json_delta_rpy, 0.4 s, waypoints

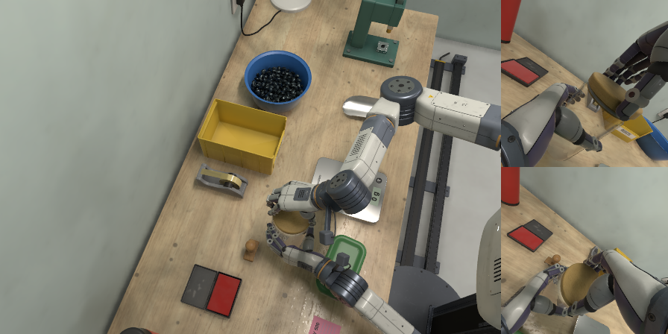R 552 -8 197, 0 0 -100, 100 0 0, 92, tips 15 -7 124, 22 100 126, 4 100 126, -13 96 122, -28 98 106. L 553 -12 109, 45 -85 -26, -88 -47 -1, 95, tips 16 10 123, 21 -101 125, 5 -99 126, -12 -100 122, -27 -95 107. Camera 519 349 1185, 16 -41 -90, -95 -32 -2

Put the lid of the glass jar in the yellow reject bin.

{"right": {"position": {"x": 0.6, "y": -0.2, "z": 9.7}, "grip": 0.80, "thumb": {"thumb_x": 1.8, "thumb_y": 52.7, "thumb_z": -3.0}, "index": {"index_x": -2.9, "index_y": -24.1, "index_z": 3.0}, "middle": {"middle_x": 1.0, "middle_y": -15.4, "middle_z": -0.2}, "ring": {"ring_x": 1.8, "ring_y": -4.4, "ring_z": 0.2}, "little": {"little_x": 0.2, "little_y": 0.1, "little_z": -0.3}}, "left": {"position": {"x": 0.1, "y": 0.0, "z": -0.9}, "rotation": {"roll": -0.1, "pitch": 0.1, "yaw": 0.0}, "grip": 0.83, "thumb": {"thumb_x": -2.0, "thumb_y": -51.5, "thumb_z": 0.0}, "index": {"index_x": -0.5, "index_y": 25.1, "index_z": 2.9}, "middle": {"middle_x": 0.3, "middle_y": 22.9, "middle_z": -1.3}, "ring": {"ring_x": 0.3, "ring_y": 10.1, "ring_z": 1.0}, "little": {"little_x": -0.2, "little_y": 2.4, "little_z": 1.2}}}
